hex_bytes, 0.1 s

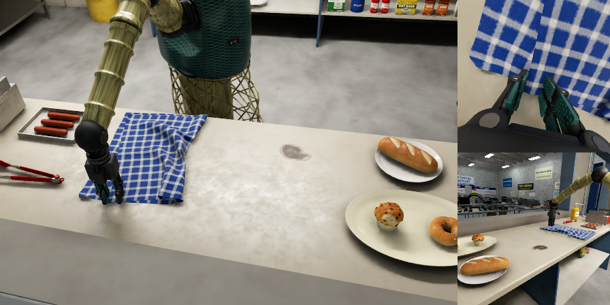R -414 919 875, 0 100 -1, 100 0 1, 32. Camera 940, -4 66 75, 100 6 0

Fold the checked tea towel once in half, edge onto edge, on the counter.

80781C7FC800800801CFE
